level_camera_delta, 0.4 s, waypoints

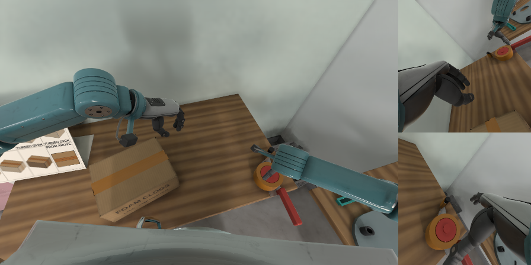R 287 553 254, 0 100 0, 77 0 63, 96, tips 15 -36 106, 21 130 107, 4 131 108. L -79 383 288, 6 100 5, -78 7 -62, 21, tips 15 -29 124, 21 -65 126, 4 -65 125. Base. Head 4 54. Camera 1496, 0 81 59, 100 0 0

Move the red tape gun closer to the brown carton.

R502602498500497499500t500500500i500500501m500500500 L500500500500500500501t500499500i500500500m500499500 B500500500 E499500
